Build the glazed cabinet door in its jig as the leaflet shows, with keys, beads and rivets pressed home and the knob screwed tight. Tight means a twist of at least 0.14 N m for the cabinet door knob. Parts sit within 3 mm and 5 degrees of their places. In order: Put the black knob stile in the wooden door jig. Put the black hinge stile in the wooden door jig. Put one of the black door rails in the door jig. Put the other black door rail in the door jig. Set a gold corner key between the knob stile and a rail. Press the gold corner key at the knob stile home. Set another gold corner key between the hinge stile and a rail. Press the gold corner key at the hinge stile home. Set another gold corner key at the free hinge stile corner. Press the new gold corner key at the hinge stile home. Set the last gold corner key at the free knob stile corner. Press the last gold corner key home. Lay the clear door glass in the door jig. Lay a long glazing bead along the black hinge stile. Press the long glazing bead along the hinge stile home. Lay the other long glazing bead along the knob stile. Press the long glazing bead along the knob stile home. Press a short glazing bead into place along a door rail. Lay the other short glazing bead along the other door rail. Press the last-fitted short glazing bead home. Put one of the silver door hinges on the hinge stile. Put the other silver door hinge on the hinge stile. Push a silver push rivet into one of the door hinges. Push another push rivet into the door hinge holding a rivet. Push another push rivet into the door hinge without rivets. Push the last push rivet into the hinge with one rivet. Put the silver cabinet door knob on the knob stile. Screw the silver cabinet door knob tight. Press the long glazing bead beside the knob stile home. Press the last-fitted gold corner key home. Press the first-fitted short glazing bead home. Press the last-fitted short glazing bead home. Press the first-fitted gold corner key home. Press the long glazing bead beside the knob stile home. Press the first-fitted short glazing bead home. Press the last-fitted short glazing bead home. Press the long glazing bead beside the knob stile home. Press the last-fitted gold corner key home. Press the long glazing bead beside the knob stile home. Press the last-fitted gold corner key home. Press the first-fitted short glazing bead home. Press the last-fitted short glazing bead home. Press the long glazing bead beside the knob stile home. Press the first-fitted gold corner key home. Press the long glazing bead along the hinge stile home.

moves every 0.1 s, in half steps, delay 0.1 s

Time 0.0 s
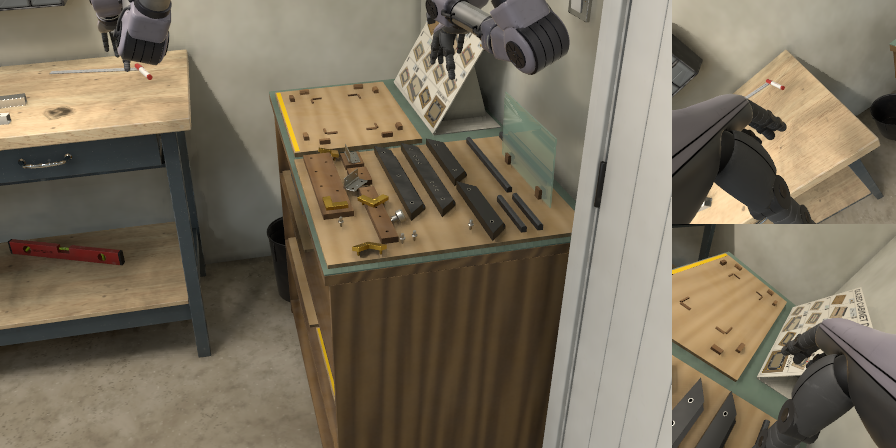C530 R558650693500600500482500598096t515488623i526605624m505606625r484606622l460602603e585605591 L360650731500600500518500402096t515512623i526395624m505394625r484394622l460398603e397608634

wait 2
Lr501511501l500502501
Lr504542494l505524507
Lr505562467l511553495
Lr503549448l512559467
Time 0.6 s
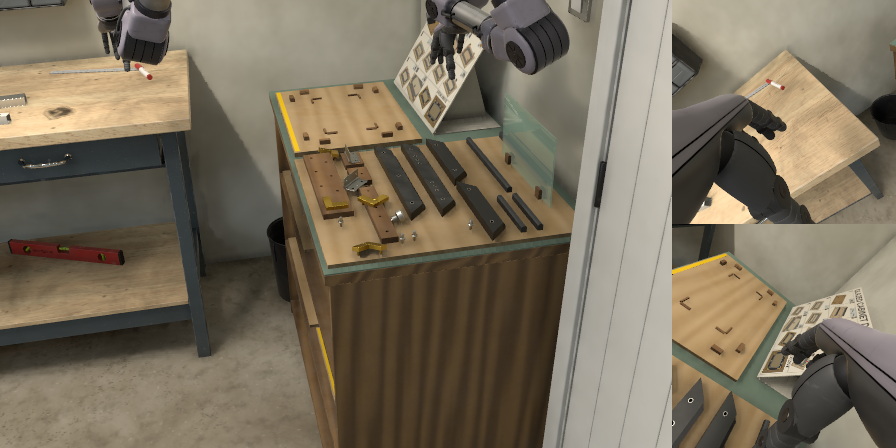C530 R558650693500600500483500598096t515488623i526605624m505606625r484606622l460602603e585605591 L360650731500600500518500402096t515512623i526395624m505394625r486412622l462406607e397608634

Lr501520459l507536454
Lr500503481l501509467
Lr500501493l499498486
Lr500500495l500499494
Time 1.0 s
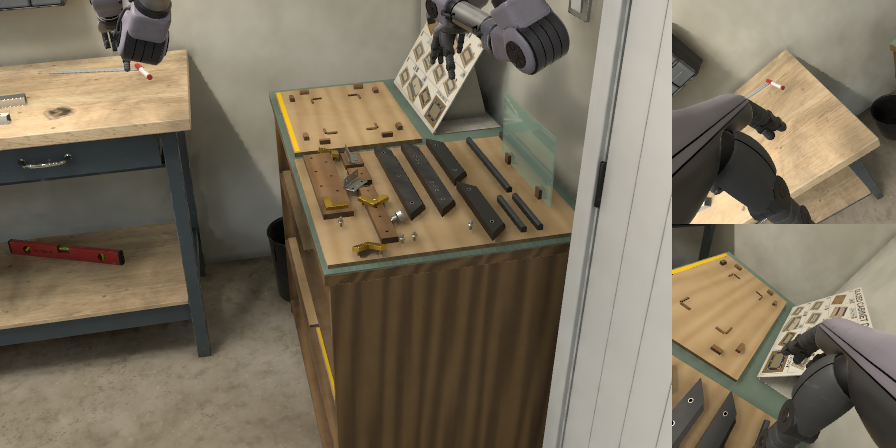C530 R558650693500600500482500598096t515488623i526605624m505606625r484606622l460602603e585605591 L360650731500600500518500402096t515512623i526395624m505394625r489460571l473463564e397608634

R498502488501498497500
R497508470501496493500
R495512453499496489500
R494514446501494488500
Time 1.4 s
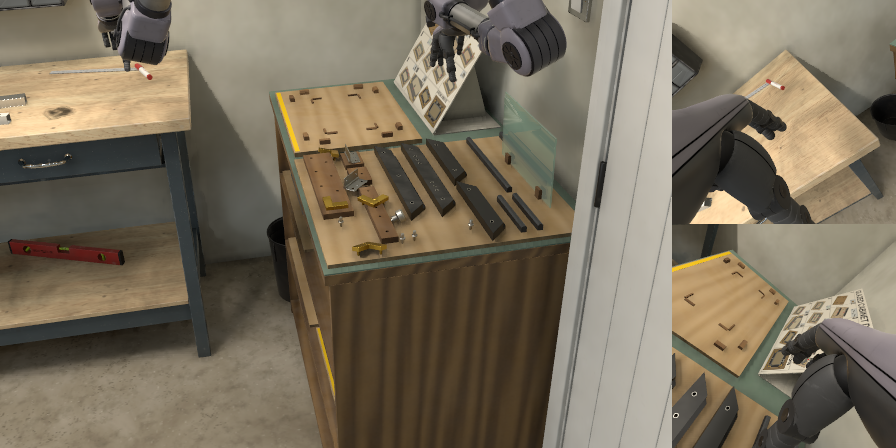C530 R558651689503600500481500598096t515488623i526605624m505606625r484606622l460602603e583605588 L360650731500600500518500402096t515512623i526395624m505394625r489460567l473462560e397608634

R494512454502494490500
R496510466501496493500
R500506482
R501502493499500498500
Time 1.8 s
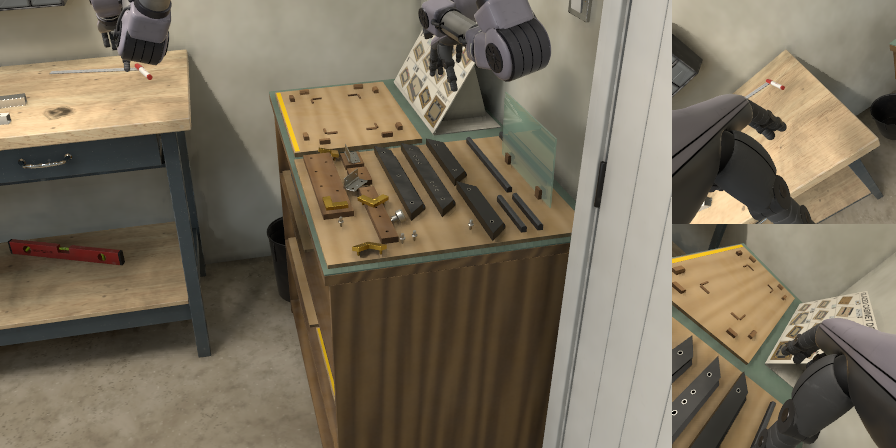C530 R557653681509600501478501598096t515488623i526605624m505606625r484606622l460602603e574604578 L360650731500600500518500402096t515512623i526395624m505394625r489460567l473463560e397608634

hold
hold
hold
B499500498
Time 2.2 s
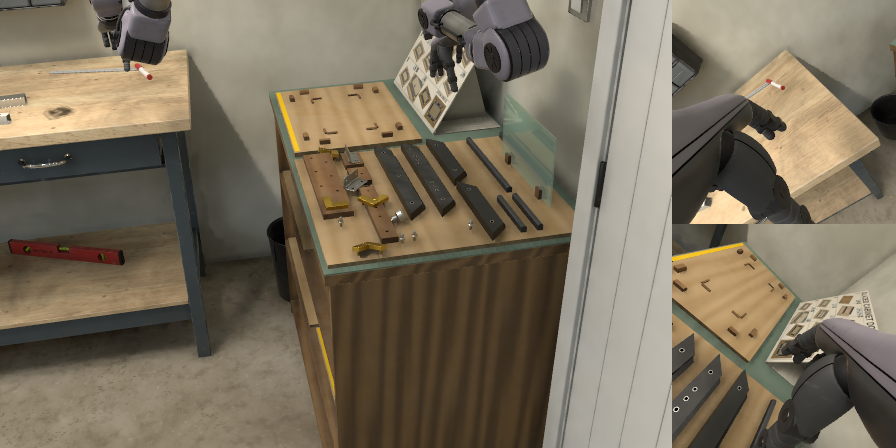C530 R558653680510600501478502598096t515488623i526605624m505606625r484606622l460602603e573603577 L360650731500600500518500402096t515512623i526395624m505394625r489460567l473463560e397608634

B498502493
B495504487
B493506479
B490507472
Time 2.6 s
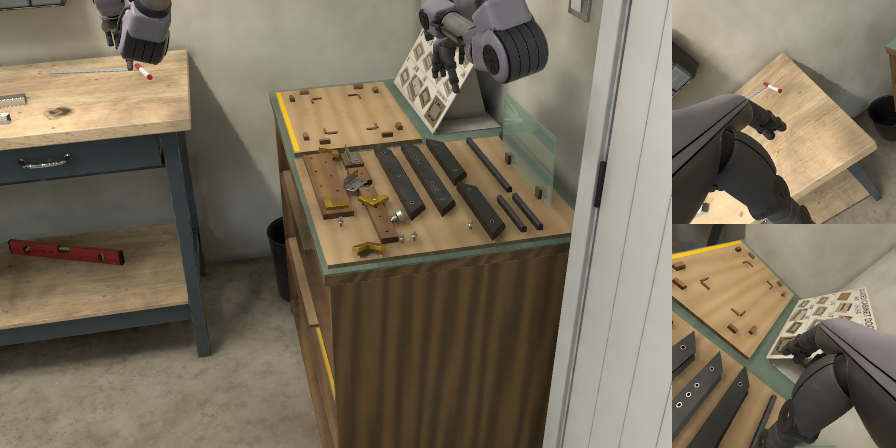C530 R559653677510600500480502598096t515488623i526605624m505606625r484606622l460602603e572603575 L362650733500600500515500401096t515512623i526395624m505394625r489460567l473463560e397608634

B488509465
B485511460
B483513453
B481514447
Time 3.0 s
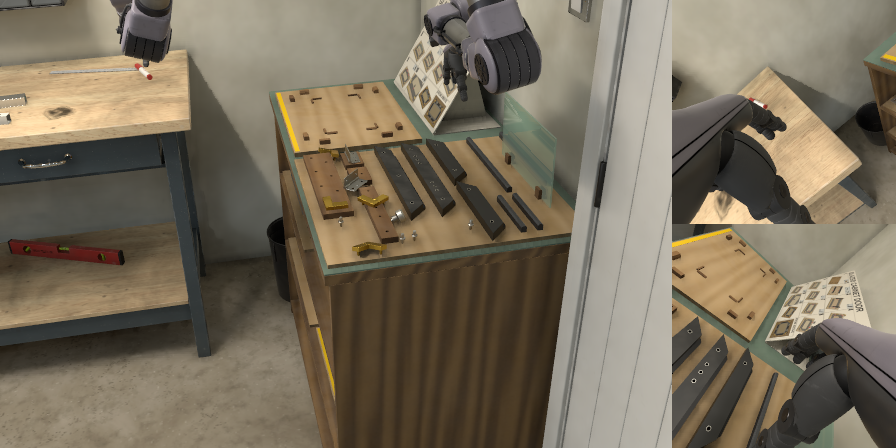C530 R563653666510600499489502599096t515488623i526605624m505606625r484606622l460602603e566603562 L372650739500600500506500400096t515512623i526395624m505394625r489460567l473463560e398608638

B480516441
B478518435
B476519431
B474520425
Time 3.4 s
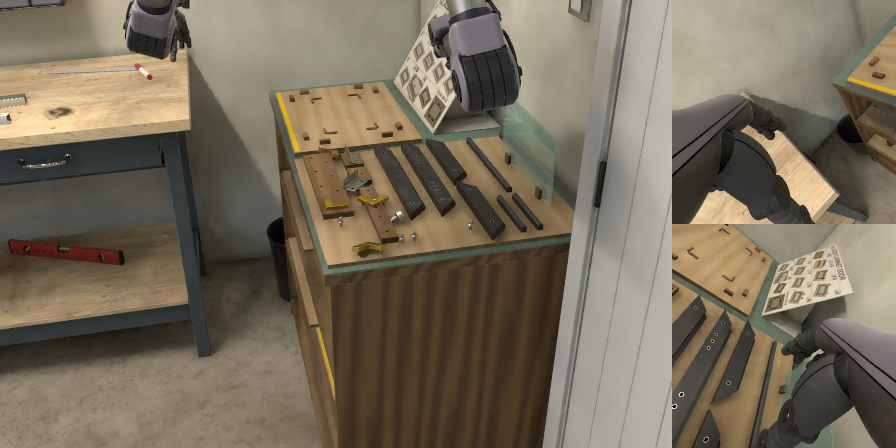C530 R567653641509600498508502600096t515488623i526605624m505606625r484606622l460602603e554603541 L393650748500600500488500401096t515512623i526395624m505394625r489460567l473463560e400608644

B473522422
B473523420
B471524415
B471524413
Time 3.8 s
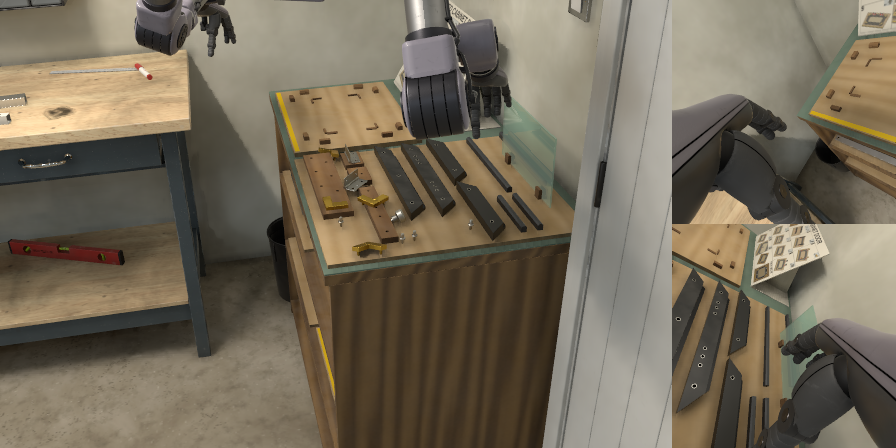C530 R567653615509600496527501596096t515488623i526605624m505606625r484606622l460602603e531603517 L417650754500600500469500405096t515512623i526395624m505394625r489460567l473463560e404608650

B470524413
B470525411
B470525411
B470525411
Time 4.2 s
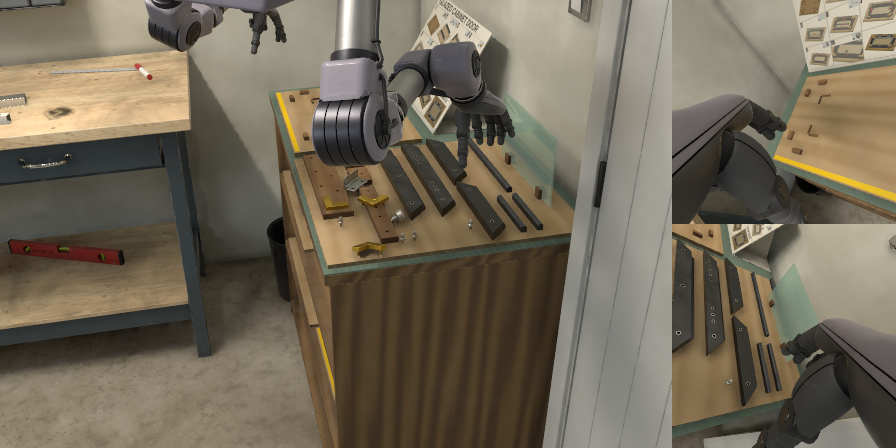C530 R557653578507600494553502585096t515488623i526605624m505606625r484606622l460602603e500603495 L452650753500600500443500418096t515512623i526395624m505394625r489460567l473463560e410608657

B469526409
B469526411
B470525413
B471524415
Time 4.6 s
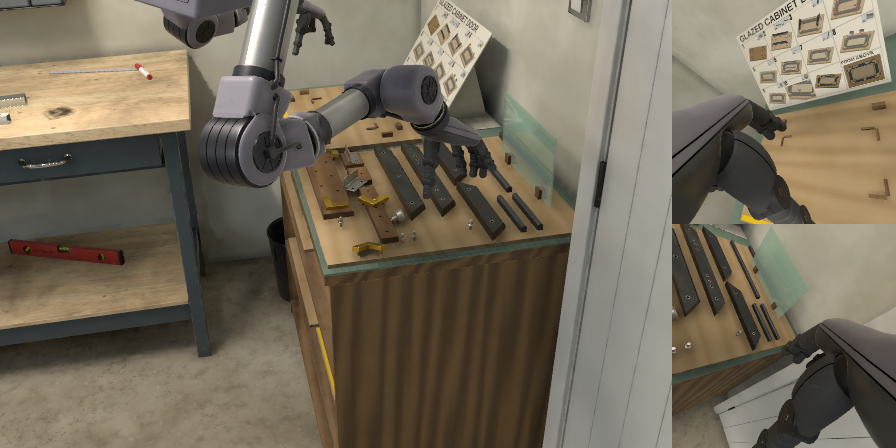C530 R540653549505600492573501569096t515488623i526605624m505606625r484606622l460602603e464603483 L482650744500600500424500435096t515512623i526395624m505394625r489460567l473463560e417608662

B472523418
B473522421
B475520427
B477519431
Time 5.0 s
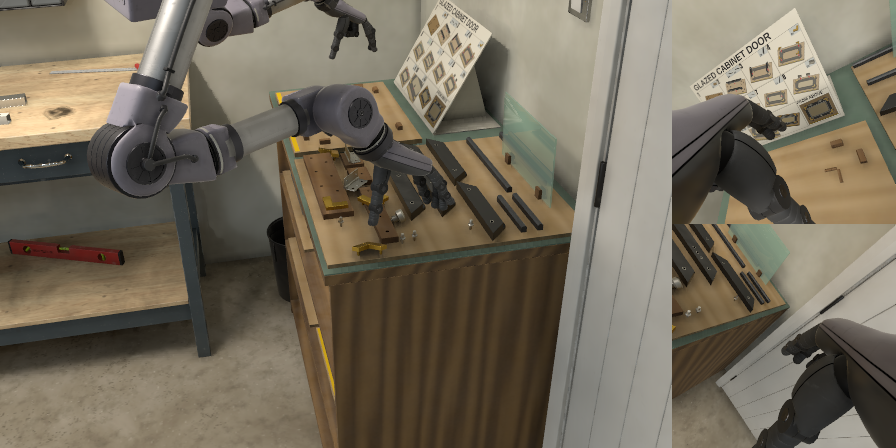C530 R518653526503600491586502550096t515488623i526605624m505606625r484606622l460602603e428603480 L507650730500600500411500454096t515512623i526395624m505394625r489460567l473463560e425608665

B477518433
B479516439
B481515445
B483514451
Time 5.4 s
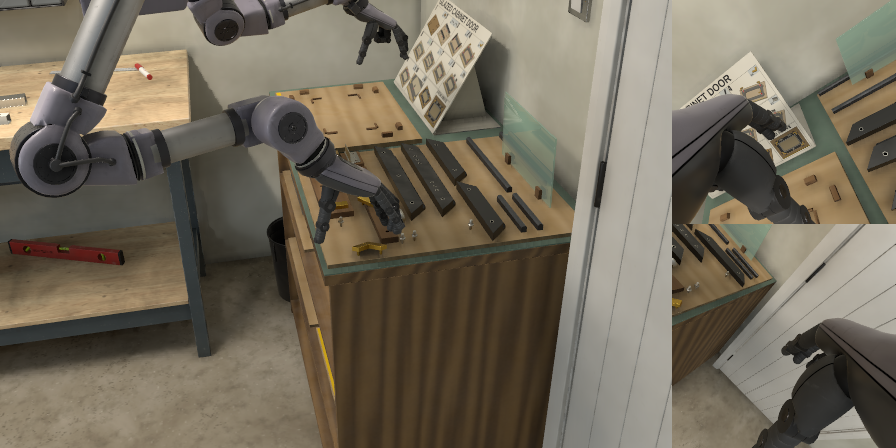C530 R498653512502600491594501533096t515488623i526605624m505606625r484606622l460602603e400603484 L525650714500600500404500471096t515512623i526395624m505394625r489460567l473463560e432608666

B485512457
B487509465
B489507470
B492506477
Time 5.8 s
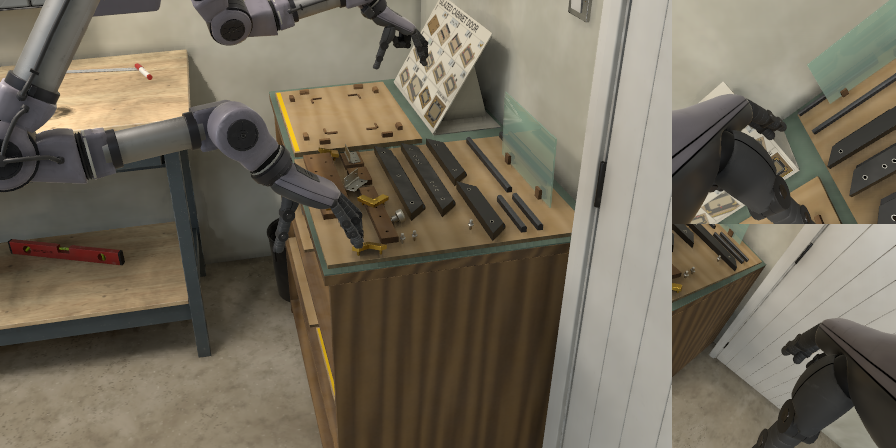C530 R484653506501600490598501522096t515488623i526605624m505606625r484606622l460602603e382603489 L534650703500600500402500482096t515512623i526395624m505394625r489460567l473463560e437608666

B495504484
B497502492
hold
hold
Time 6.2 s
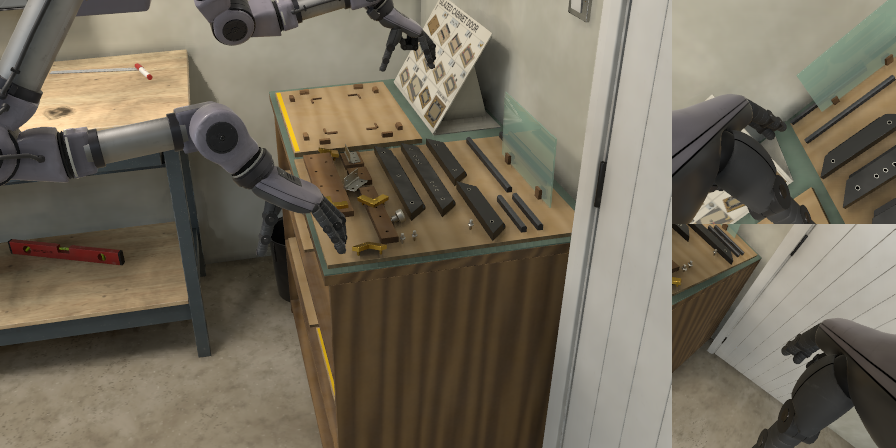C530 R479653504500600490598502518096t515488623i526605624m505606625r484606622l460602603e375603492 L537650699500600500401500486096t515512623i526395624m505394625r489460567l473463560e438608666

hold
hold
hold
R500504500 L500504500
R500514500e500512500 L500512500e500514500
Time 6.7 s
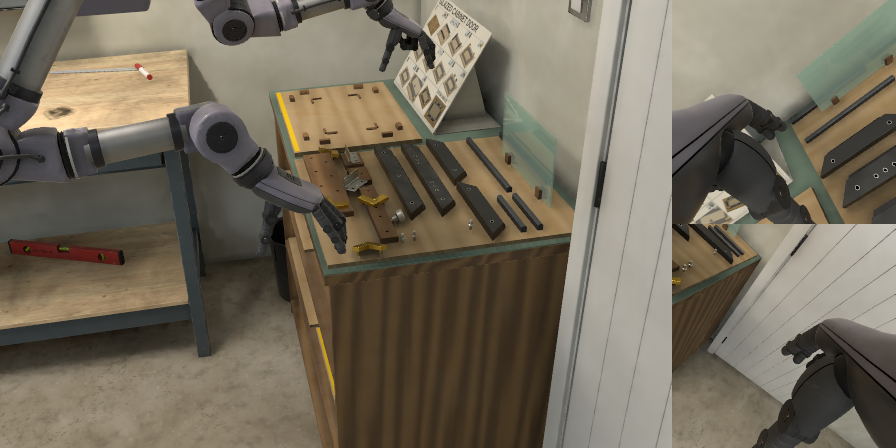C530 R479653504500600490598502518096t515488623i526605624m505606625r484606622l460602603e375603492 L537650699500600500401500486096t515512623i526395624m505394625r489460567l473463560e438608666

R500526500e500528500 L500528500e500528500
R500540500e500540500 L500542500e500540500
R500550500e500544504 L500552500e501544497
R500552500e500544504 L500550500e501544497
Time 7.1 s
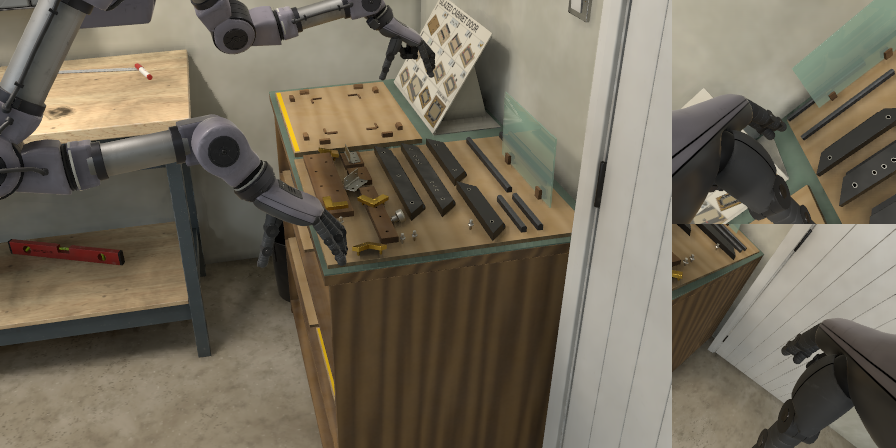C530 R479660504500600490598502518096t515488623i526605624m505606625r484606622l460602603e375608492 L537657699500600500401500486096t515512623i526395624m505394625r489460567l473463560e438613666

R500546500e500542500 L500546500e500544500
R500542500e499544498 L500542500e500544500
R500546500e500544500 L500546500e500546500
R500544500e500544500 L500544500e500544500
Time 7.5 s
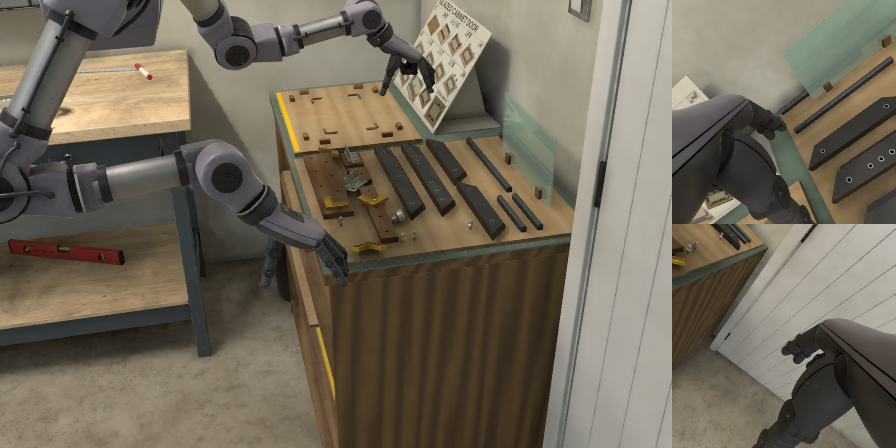C530 R479669504500600490598502518096t515488623i526605624m505606625r484606622l460602603e375617493 L537666699500600500401500486096t515512623i526395624m505394625r489460567l473463560e438622665

R500542500e500544500 L500542500e500544500
R500542500e499544498 L500542500e500544500
R500544500e500544500 L500544500e500544500
R500544500e500544500 L500544500e500544500
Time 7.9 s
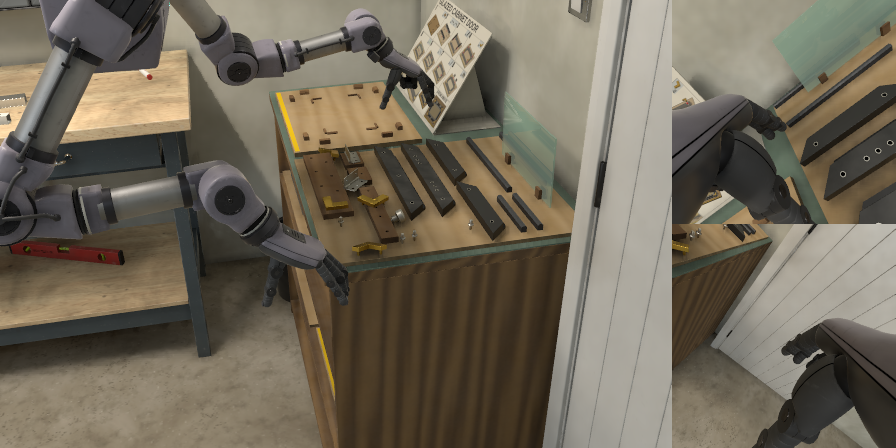C530 R479678504500600490598502518096t515488623i526605624m505606625r484606622l460602603e375626493 L537675699500600500401500486096t515512623i526395624m505394625r489460567l473463560e438631665

R500540500e499544498 L500540500e500544500
R500530500e500540493 L500528500e499542503
R500518500e500526493 L500516500e499528503
hold
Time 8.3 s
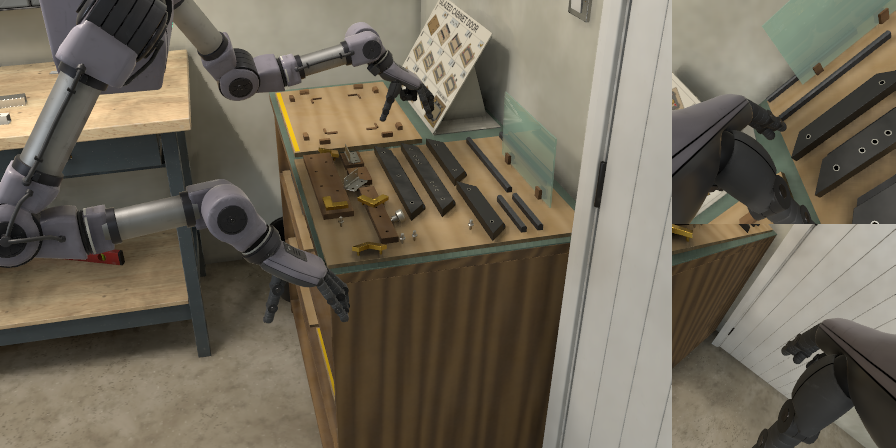C530 R479686504500600490598502518096t515488623i526605624m505606625r484606622l460602603e375635492 L537683699500600500401500486096t515512623i526395624m505394625r489460567l473463560e438640665

R500500500
hold
hold
L495500475t500499500i500501500m500501500
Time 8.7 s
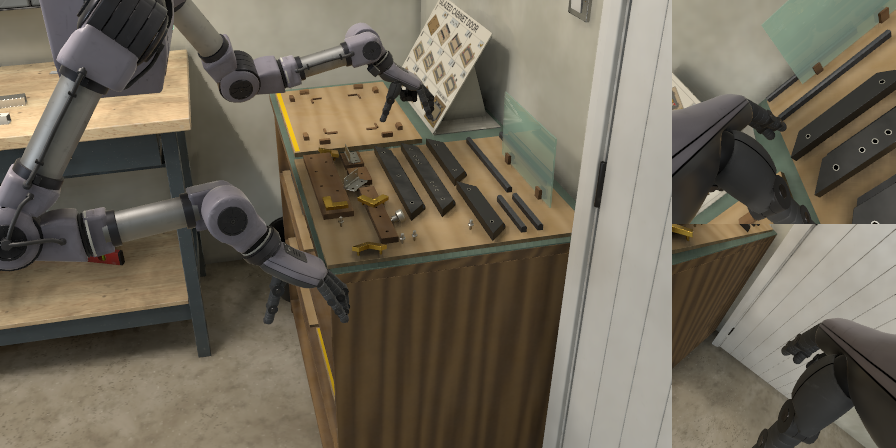C530 R479686504500600490598502518096t515488623i526605624m505606625r484606622l460602603e375636492 L537683699500600500401500486096t515512623i526395624m505394625r489460567l473463560e438641666

L491500448t500496501i500504501m500504500
L485504418500498500500t500493501i499507501m500508500
L481508403t500491501i499509501m500510500
L480512394500498500500t500490500i499510500m500510500
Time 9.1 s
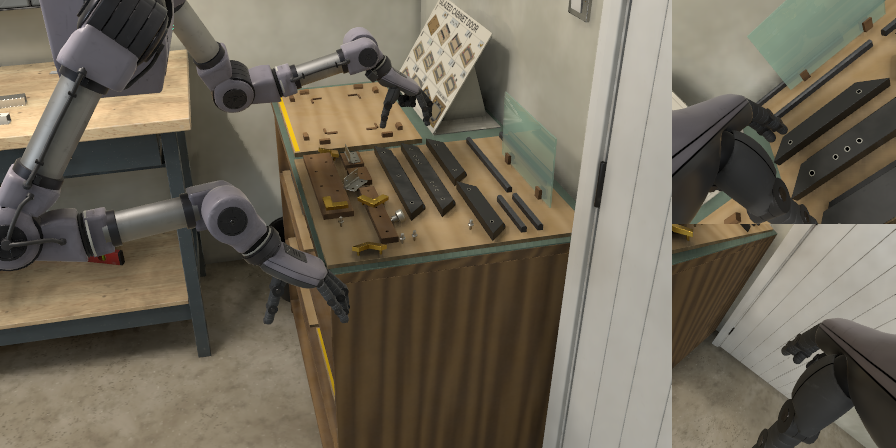C530 R479686504500600490598502518096t515488623i526605624m505606625r484606622l460602603e375636492 L534683687500600500401500485091t515506624i525401626m505400625r489460567l473463560e436645660

L481518395498498501500t500490500i499509500m500510500
L482524397498498501500t500490500i499509500m500510500
L482530402500498500500i499509500m500510500
L483534415500498500500t500494500i500503500m500505500
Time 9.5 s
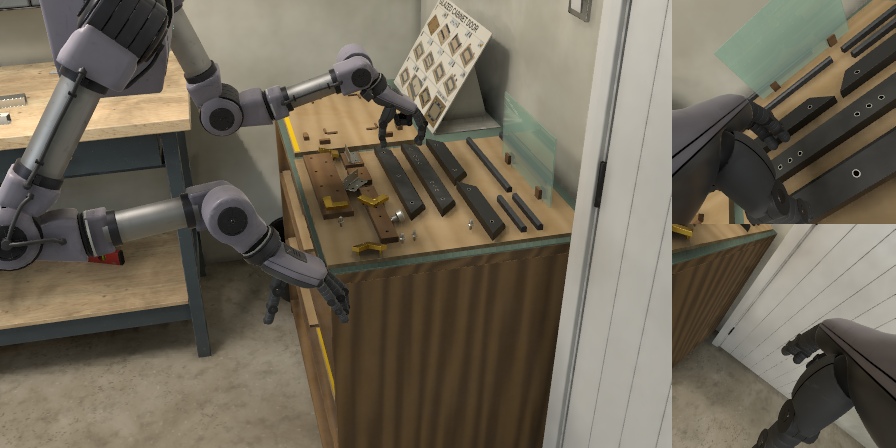C530 R479686504500600490598502518096t515488623i526605624m505606625r484606622l460602603e375636492 L531687666500600500401500484066t515494624i524414626m505413625r489460567l473463560e431651642

L486536436t500495500i500503500m500504500
L493534465
L496530486t501484498i499509499m500509498r500500498l500500498
L501518497t500499500i500501500m500501500r500500499l500500499
